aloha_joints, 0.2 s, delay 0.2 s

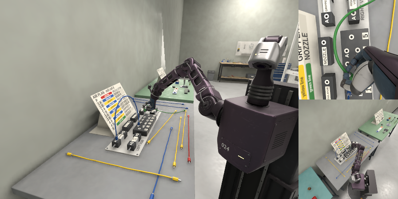R joints 27 128 -85 89 -25 29 -74, 191 -660 123, 83 -9 -55, -55 -21 -80, 0, tips 14 27 91, 16 41 92, 6 38 52, -8 37 46, -19 35 42. Torso joints 642. Base. Camera 588 281 541, -40 -86 -31, -91 42 2
[0.475, 2.234, -1.486, 1.561, -0.430, 0.509, -1.297, 0.00, 0.014, 0.027, 0.091, 0.016, 0.041, 0.092, 0.006, 0.038, 0.052, -0.008, 0.037, 0.046, -0.019, 0.035, 0.042, 0.642, 0.000, 0.000, 0.000]

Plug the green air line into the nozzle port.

[0.387, 2.228, -1.485, 1.618, -0.542, 0.163, -1.326, 0.00, 0.017, 0.043, 0.083, 0.019, 0.027, 0.082, 0.006, 0.038, 0.053, -0.008, 0.037, 0.047, -0.018, 0.036, 0.043, 0.642, 0.000, 0.000, 0.000]
